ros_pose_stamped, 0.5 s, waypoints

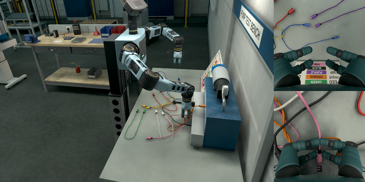R 456 -255 27, 0 0 -100, -1 100 0, 0, tips 19 -4 107, 19 5 107, -19 12 107, -19 -12 108. L 351 238 185, 0 0 -100, 1 100 0, 29, tips 19 23 109, 19 -23 110, -19 -23 110, -19 23 110. Base. Camera 481 -1443 917, -25 83 -50, 97 25 -6
right_pose: {position: {x: 0.4555, y: -0.2553, z: 0.0268}, orientation: {x: -0.006, y: 1.000, z: 0.000, w: 0.001}}
right_gripper: {position: 0.0000}
right_thumb: {thumb_x: 0.0186, thumb_y: -0.0043, thumb_z: 0.1073}
right_index: {index_x: 0.0186, index_y: 0.0055, index_z: 0.1074}
right_middle: {middle_x: -0.0186, middle_y: 0.0117, middle_z: 0.1072}
right_ring: {ring_x: -0.0186, ring_y: -0.0119, ring_z: 0.1078}
left_pose: {position: {x: 0.3511, y: 0.2376, z: 0.1846}, orientation: {x: 0.005, y: 1.000, z: -0.001, w: 0.001}}
left_gripper: {position: 0.0293}
left_thumb: {thumb_x: 0.0186, thumb_y: 0.0226, thumb_z: 0.1092}
left_index: {index_x: 0.0186, index_y: -0.0229, index_z: 0.1096}
left_middle: {middle_x: -0.0186, middle_y: -0.0229, middle_z: 0.1096}
left_ring: {ring_x: -0.0186, ring_y: 0.0229, ring_z: 0.1096}
base: {forward: 0.0000, left: 0.0000, turn_left: 0.000}

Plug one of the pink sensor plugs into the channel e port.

right_pose: {position: {x: 0.4549, y: -0.2551, z: 0.0271}, orientation: {x: -0.007, y: 1.000, z: 0.000, w: 0.001}}
right_gripper: {position: 0.0303}
right_thumb: {thumb_x: 0.0186, thumb_y: -0.0247, thumb_z: 0.1093}
right_index: {index_x: 0.0186, index_y: 0.0259, index_z: 0.1095}
right_middle: {middle_x: -0.0186, middle_y: 0.0240, middle_z: 0.1093}
right_ring: {ring_x: -0.0186, ring_y: -0.0240, ring_z: 0.1098}
left_pose: {position: {x: 0.3509, y: 0.2376, z: 0.1846}, orientation: {x: 0.005, y: 1.000, z: -0.001, w: 0.002}}
left_gripper: {position: 0.0294}
left_thumb: {thumb_x: 0.0186, thumb_y: 0.0232, thumb_z: 0.1087}
left_index: {index_x: 0.0186, index_y: -0.0228, index_z: 0.1097}
left_middle: {middle_x: -0.0186, middle_y: -0.0228, middle_z: 0.1097}
base: {forward: -0.0002, left: 0.0000, turn_left: 0.000}
